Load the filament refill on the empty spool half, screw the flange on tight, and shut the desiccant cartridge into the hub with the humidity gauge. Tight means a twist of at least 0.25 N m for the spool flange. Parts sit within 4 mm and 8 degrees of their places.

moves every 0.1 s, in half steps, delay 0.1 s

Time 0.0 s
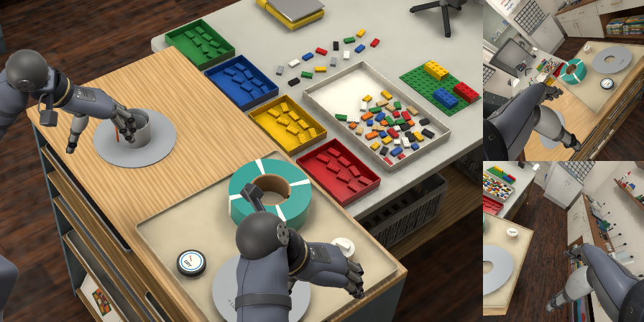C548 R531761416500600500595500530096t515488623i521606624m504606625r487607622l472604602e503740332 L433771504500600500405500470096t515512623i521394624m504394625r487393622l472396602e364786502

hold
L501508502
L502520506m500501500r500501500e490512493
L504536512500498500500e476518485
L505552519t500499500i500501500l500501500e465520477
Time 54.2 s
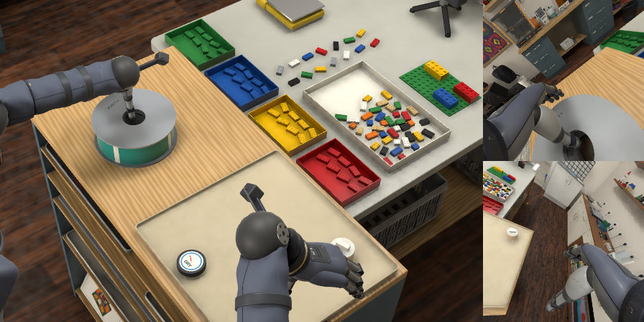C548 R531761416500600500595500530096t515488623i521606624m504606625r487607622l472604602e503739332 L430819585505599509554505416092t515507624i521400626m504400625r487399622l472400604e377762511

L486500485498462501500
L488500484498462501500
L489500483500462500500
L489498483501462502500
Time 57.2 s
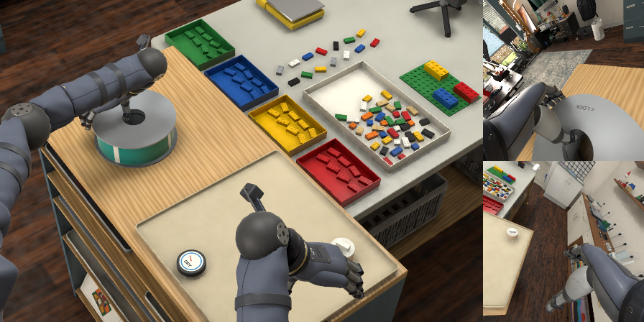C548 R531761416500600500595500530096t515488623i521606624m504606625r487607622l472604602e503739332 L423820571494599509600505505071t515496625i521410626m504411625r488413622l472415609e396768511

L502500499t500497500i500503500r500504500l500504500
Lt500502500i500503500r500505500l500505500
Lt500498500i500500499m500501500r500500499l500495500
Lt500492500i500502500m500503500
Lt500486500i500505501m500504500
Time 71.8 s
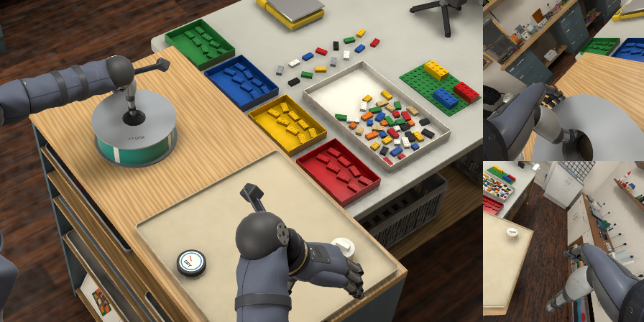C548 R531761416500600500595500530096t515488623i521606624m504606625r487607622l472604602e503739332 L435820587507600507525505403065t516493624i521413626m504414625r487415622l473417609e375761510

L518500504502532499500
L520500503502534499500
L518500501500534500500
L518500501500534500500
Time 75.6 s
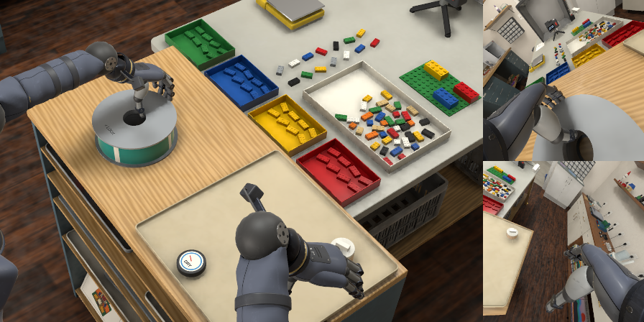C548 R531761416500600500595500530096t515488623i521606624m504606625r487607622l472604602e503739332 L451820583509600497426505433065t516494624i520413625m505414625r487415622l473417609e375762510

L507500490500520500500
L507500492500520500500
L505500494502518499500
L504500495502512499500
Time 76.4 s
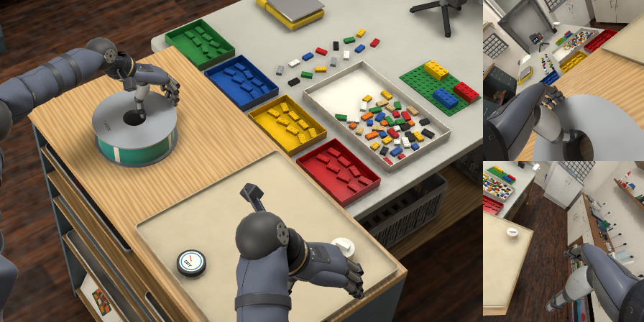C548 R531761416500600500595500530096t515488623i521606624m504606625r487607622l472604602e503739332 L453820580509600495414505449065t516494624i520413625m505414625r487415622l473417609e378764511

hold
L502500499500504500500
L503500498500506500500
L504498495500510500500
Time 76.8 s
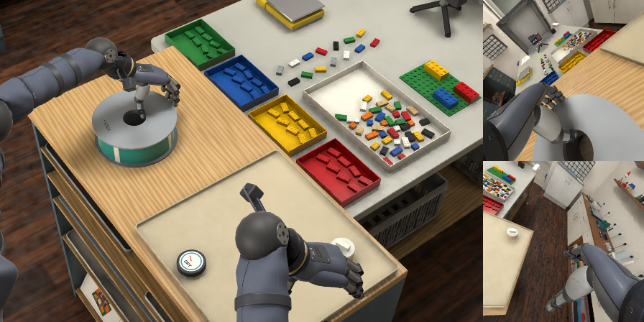C548 R531761416500600500595500530096t515488623i521606624m504606625r487607622l472604602e503739332 L453820580508600495413505450065t516494624i520413625m505414625r487415622l473417609e379764511

L505498494499516498500
L506500491499520498500t498475497i501512500m500507500r500504499
L506500491500520500500
L504502489500520500500
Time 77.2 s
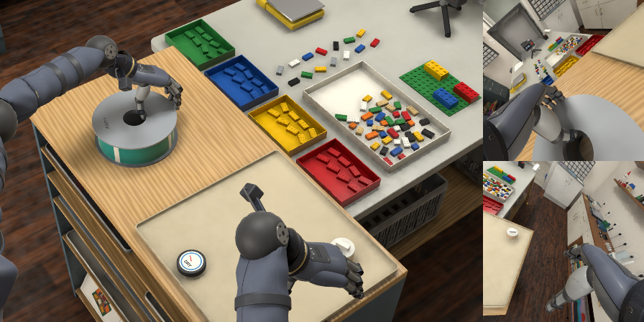C548 R531761416500600500595500530096t515488623i521606624m504606625r487607622l472604602e503739332 L454820578508599494408505461065t516493624i521413625m505414625r487415621l473417609e381765511

L503502490500520500500
L503502490500520500500
L504500492500518500500
L504500495500514500500
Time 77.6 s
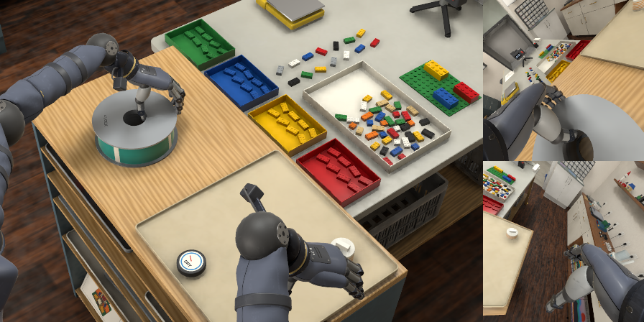C548 R531761416500600500595500530096t515488623i521606624m504606625r487607622l472604602e503739332 L455820576507599493404505474065t516493624i521413625m505414626r487415621l473417609e384767511

L502502496500508500500
L502502499500504500500
hold
hold
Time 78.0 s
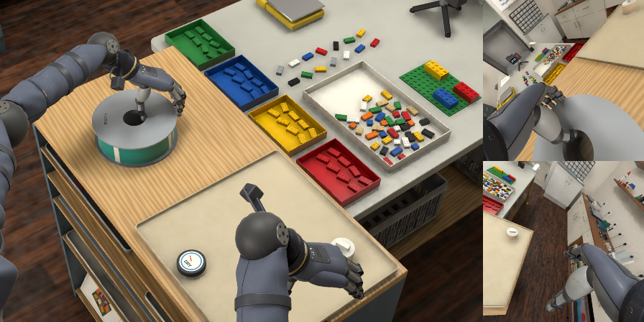C548 R531761416500600500595500530096t515488623i521606624m504606625r487607622l472604602e503739332 L455820576507599492402505479065t516494624i521413625m505414626r487416621l473417609e386767511

L502502499500504500500
L502502496500506500500
L502502493500512500500
L501502492500516500500
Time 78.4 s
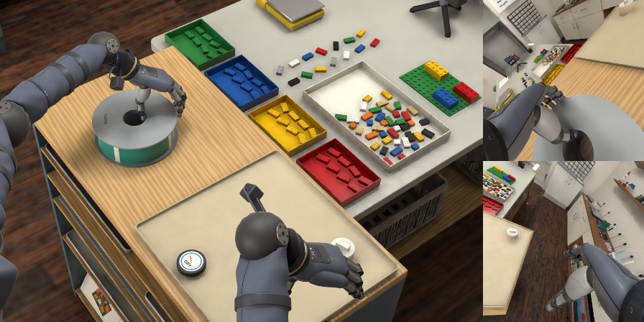C548 R531761416500600500595500530096t515488623i521606624m504606625r487607622l472604602e503739332 L455820575506599492402505482065t516493624i521413625m505414626r487415621l473417609e387768511

L501502492500518500500
L500502490500520500500
L501502489500522500500
L501502489500520500500
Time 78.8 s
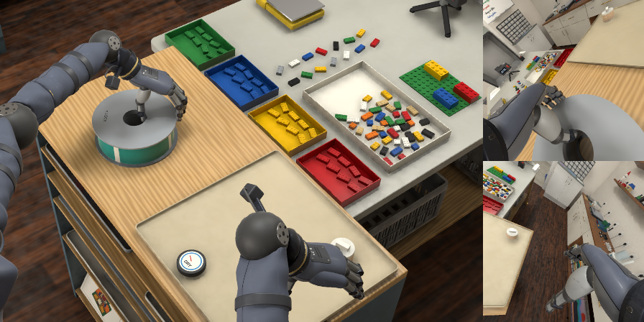C548 R531761416500600500595500530096t515488623i521606624m504606625r487607622l472604602e503739332 L455820573506599492400505496065t516493624i521413625m505414626r487415621l473417609e390768511

L500502490500520500500
L501502492500518500500
L501502494500514500500
L499502496500510500500
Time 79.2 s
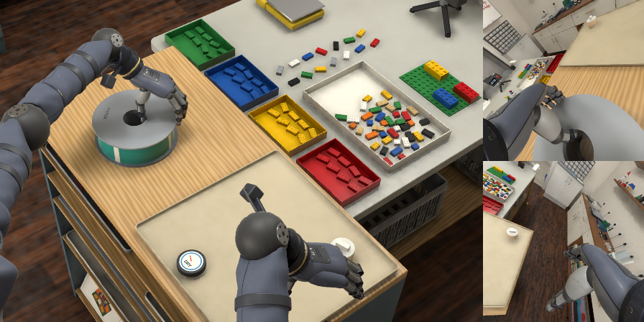C548 R531761416500600500595500530096t515488623i521606624m504606625r487607622l472604602e503739332 L455820571505599491401505509065t516493624i521413625m505414626r487415621l473417609e396769510

L500502497
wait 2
Lt498487500i500506500m500504500r500502500
Lt500501500i500501500m500501500r500501500
Lt500501500i500498500m500498500r500498500l500498500
Lt500502500i500497500m500497500r500497500l500497500
Lt500502500i500496500m500496500r500495500l501498500
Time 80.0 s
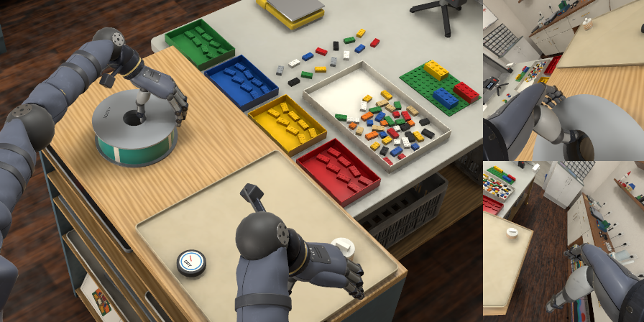C548 R531761416500600500595500530096t515488623i521606624m504606625r487607622l472604602e503739332 L455820570504600491401505513068t517496624i521412625m505413626r487415621l473416609e398768510

Lt499507500i500493500m500492500r500490500l500489498
Lt499511500i500490500m500489500r500489500l500485495
Lt499508500i500493500r500491500
Lr500495500l500495498
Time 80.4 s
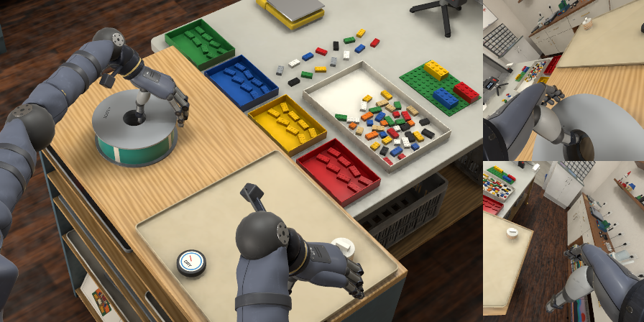C548 R531761416500600500595500530096t515488623i521606624m504606625r487607622l472604602e503739332 L455821571504599491401505513085t516504625i521403626m505404626r487405621l472404607e398769510

hold
L498498501500496500500
L499498506500492500500
L500498510500484500500
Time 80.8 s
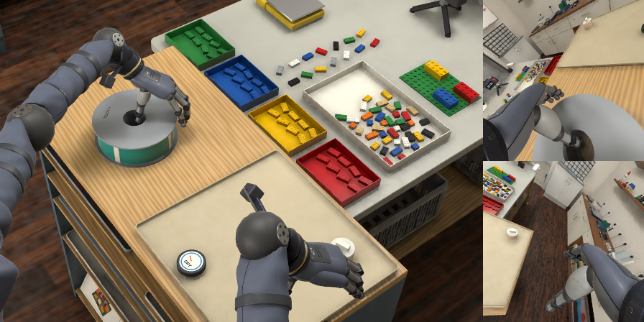C548 R531761416500600500595500530096t515488623i521606624m504606625r487607622l472604602e503739332 L455821571504599491401505512092t515507625i521400626m504400626r487400621l472400605e398769510

L503500513500474500500
L501500517500468500500
L499498521500464500500
L496498521500462500500
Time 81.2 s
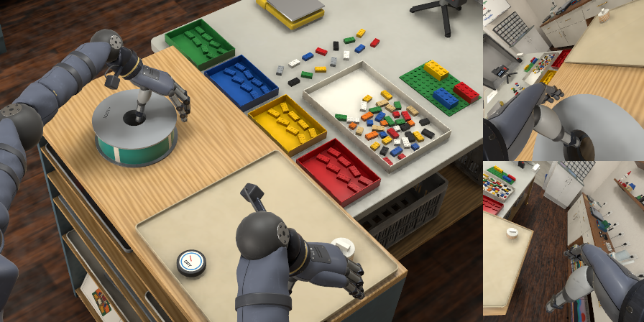C548 R531761416500600500595500530096t515488623i521606624m504606625r487607622l472604602e503739332 L456821574505599492400505494092t515507624i521400626m505400626r487400621l472400604e392769511

L493498520500462500500
L493498520502462499500
L495500519502462499500
L492500519500462500500
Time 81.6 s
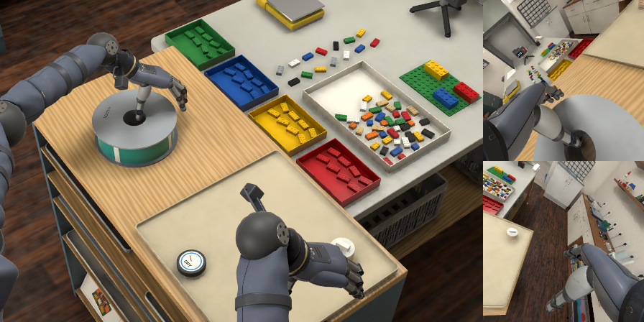C548 R531761416500600500595500530096t515488623i521606624m504606625r487607622l472604602e503739332 L455820578508599493406505467092t515507624i521400626m505400626r487400621l472400604e384767511

L489500519500462500500
L488500517500462500500
L487500515500462500500
L487500513502462499500
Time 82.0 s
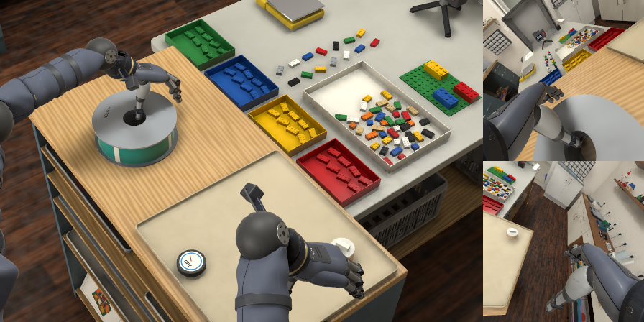C548 R531761416500600500595500530096t515488623i521606624m504606625r487607622l472604602e503739332 L452820582509599496419505442092t515507624i521400626m505400626r487400621l472400604e378765511

L484498512502460499500
L483500511500460500500
L484500512500462500500
L484500509500462500500
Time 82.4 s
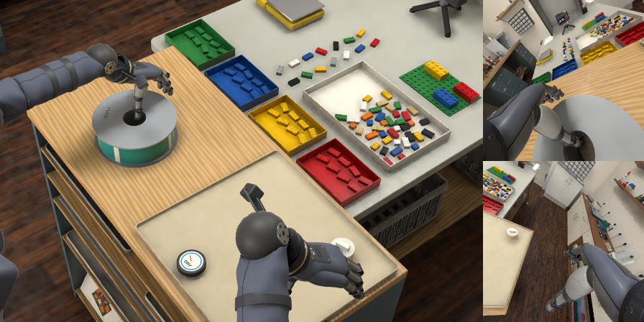C548 R531761416500600500595500530096t515488623i521606624m504606625r487607622l472604602e503739332 L449820585510599499439505421092t515507624i521400626m505400626r487400621l472400604e374762510

L482498509500462500500
L480498507500462500500
L481498505500460500500
L481500502500460500500
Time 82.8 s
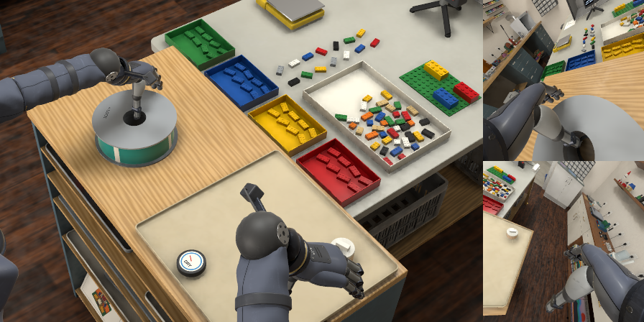C548 R531761416500600500595500530096t515488623i521606624m504606625r487607622l472604602e503739332 L445820587510599502463506407092t515507624i521400626m505400626r487400621l472400604e373761510

L478500501500462500500
L477502503500462500500
L478502501500462500500
L483502498500464500500
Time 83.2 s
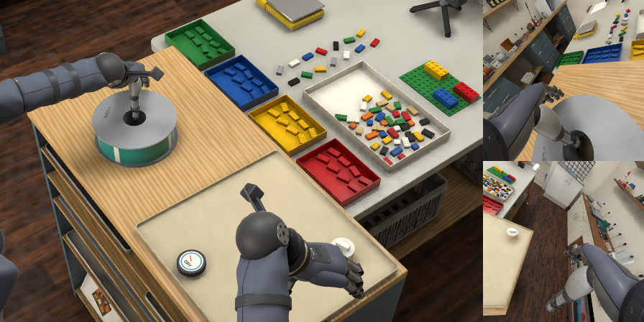C548 R531761416500600500595500530096t515488623i521606624m504606625r487607622l472604602e503739332 L441820588509599505492506401092t515507624i521400626m505400626r487400621l472400604e372761510

L485500497498466501500
L488500497498470501500t500498500i500501500r501502500l500502501
L490500497500478500500t500490502i500505501m500502500
L493500498500488500500t500497500i500501500m499500499r500501500
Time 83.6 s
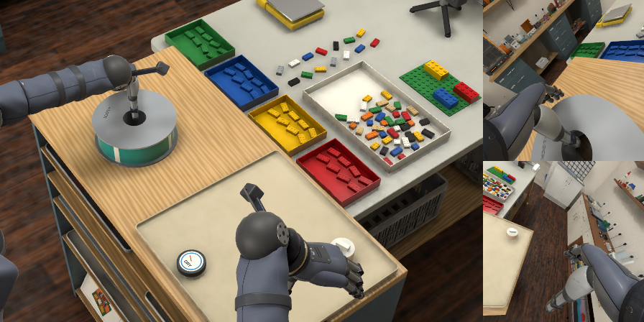C548 R531761416500600500595500530096t515488623i521606624m504606625r487607622l472604602e503739332 L437821588508599507517505402091t515506625i521400626m505400626r487400621l472400605e374762510

Lt500490502i500505501m500503500
Lt500501500i500499500m499500500
Lt500494500i500504500m500503500r500505500l500504502
Lt499504498i500501499m500504500r500506500l500501501
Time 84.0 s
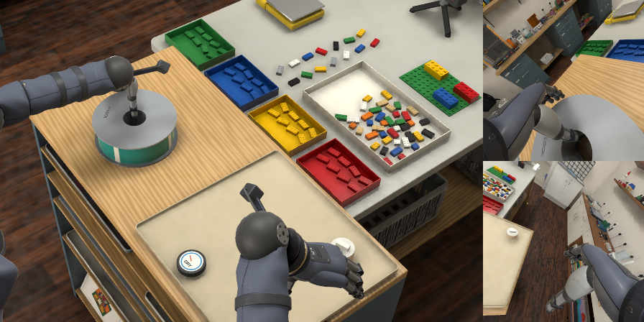C548 R531761416500600500595500530096t515488623i521606624m504606625r487607622l472604602e503739332 L436821588507599507522505403080t516498626i521404626m504402626r487401621l472401605e375763510

Lt500503498m500505500r500506500l500502501
Lt500501499i500502499m500505500r500506500l500504502
Lt500497500i500504500m500505500r500506500l500504502
Lt500495500i500505500m500505500r500506500l500504502
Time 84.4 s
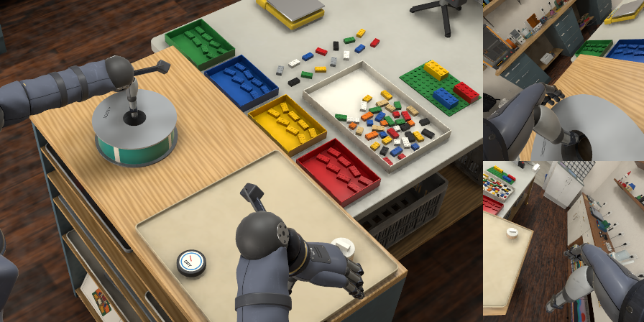C548 R531761416500600500595500530096t515488623i521606624m504606625r487607622l472604602e503739332 L436821588507599507522505403078t515500624i521407625m504407625r487409621l472405607e375763510

Lt500496500i500505500m500505500r500506500l500504501
Lt500496500i500505500m500505500r500505500l500505501
Lt500501500i501500500m500505500r500505500l500506500
Lt500495500i500502500m500501499r500501500l500504500
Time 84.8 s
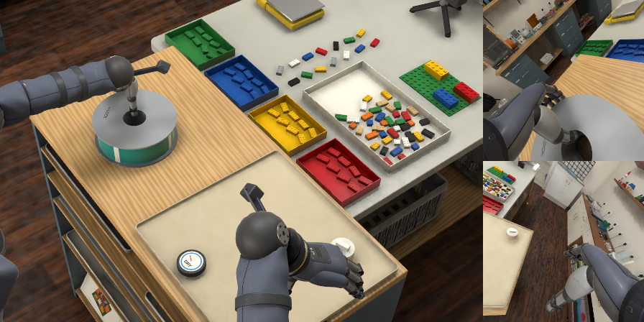C548 R531761416500600500595500530096t515488623i521606624m504606625r487607622l472604602e503739332 L436821588507599507522505403069t515496624i521412625m504413626r487416621l472412609e375763510

Lt500485500i500507500m500502499r500501500
Lt501476499i499512500m500504500r500502500
Lt501476498i499512500m500506500r500503500
Lt502476498i499514500m500508500l500501500
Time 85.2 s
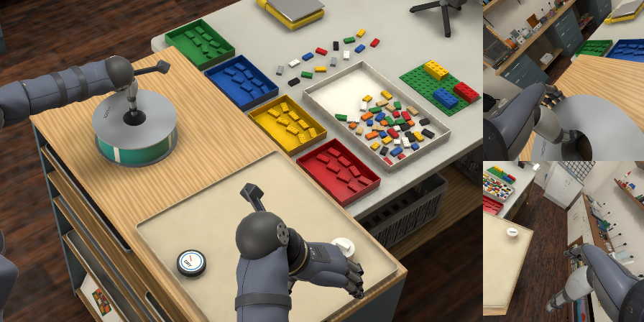C548 R531761416500600500595500530096t515488623i521606624m504606625r487607622l472604602e503739332 L436821588507599507522505403066t515494625i521412625m504413625r487416621l472416609e375763510

Lm500508499
Lr501504500
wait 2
L503500500500502500500
L503500500500506500500
L506500501500510500500
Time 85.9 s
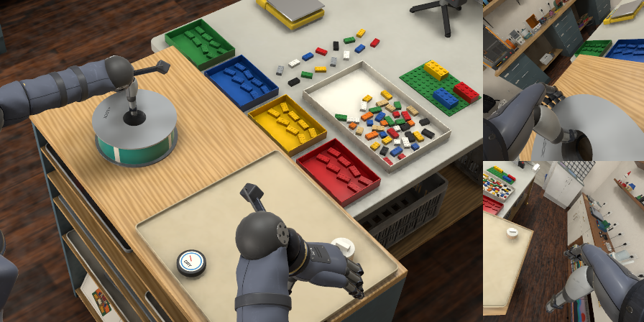C548 R531761416500600500595500530096t515488623i521606624m504606625r487607622l472604602e503739332 L436821588507599507521505402065t515494625i521413626m503414625r488416622l472417609e375763510

L508500501500514500500
L510500500500516500500
L510498500500518500500
L511498501500520500500
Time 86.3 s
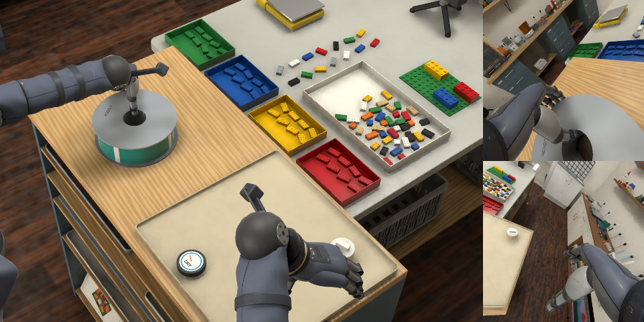C548 R531761416500600500595500530096t515488623i521606624m504606625r487607622l472604602e503739332 L438821588508600506510505401065t515494625i521413626m503414625r488416622l472417609e374762510

L511498501500518500500
L510500500502518499500
L507500500502518499500
L507500500500518500500
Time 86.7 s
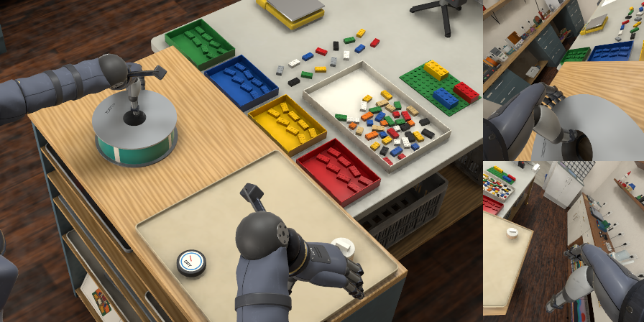C548 R531761416500600500595500530096t515488623i521606624m504606625r487607622l472604602e503739332 L440821588509599505496506400065t515494625i521413626m503414625r488416622l472417609e373762510

L508500501500516500500t500476497i500513499m501507499r500503500
L507500502500512500500
L506500501500508500500
hold
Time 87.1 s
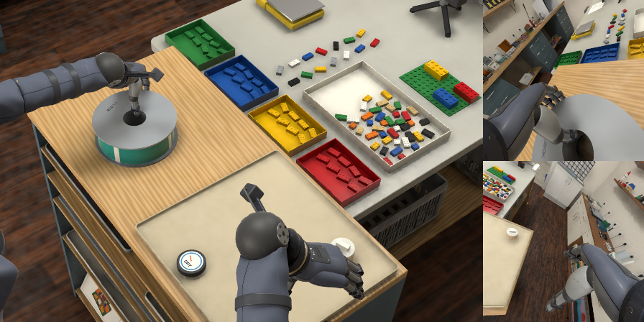C548 R531761416500600500595500530096t515488623i521606624m504606625r487607622l472604602e503739332 L442821588509600504485505401065t516494624i521414625m504415625r487417622l472417609e373762510

hold
hold
L503498500500504500500
L504498499500510500500
L509498498500516500500t499475498r500503500
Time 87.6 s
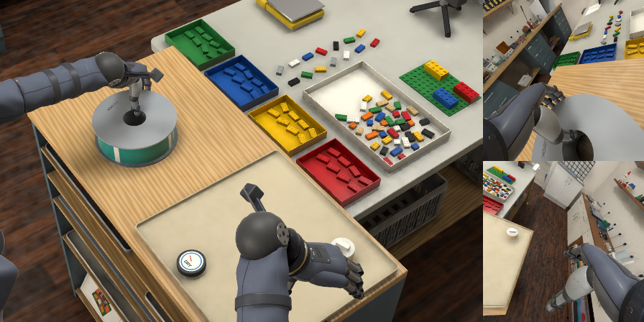C548 R531761416500600500595500530096t515488623i521606624m504606625r487607622l472604602e503739332 L442821588509600504482505402065t516494624i521414625m504415625r487417622l472417609e373762510

L509498498500520500500
L510498497500522500500
L510498497500522500500
L510498497502518499500t502476497i499514499m500508499r500503500l500504500
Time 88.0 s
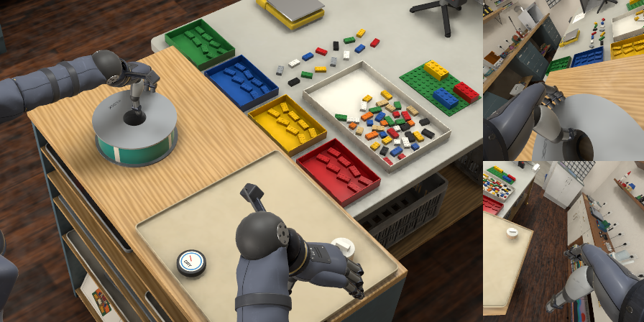C548 R531761416500600500595500530096t515488623i521606624m504606625r487607622l472604602e503739332 L444821587509600502468505405059t515490625i521416625m504416625r487419622l472417609e372762510

L508500497502512499500t502476496
L503500498500506500500r500503500
hold
L502500499t501475497m501509499r501503499l500501500
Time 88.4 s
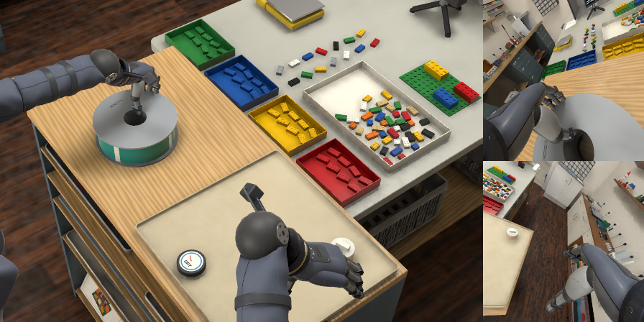C548 R531761416500600500595500530096t515488623i521606624m504606625r487607622l472604602e503739332 L445821587510599502461506408059t515490624i521416626m503416625r487419622l472421609e372761510

Lr501503499
Li499515499m501509499l500501500
Lt501475496
L500510500498502501500t501475496i500511498m501510498l500501500
L504516502498506501500i500508499m500506499l500502500
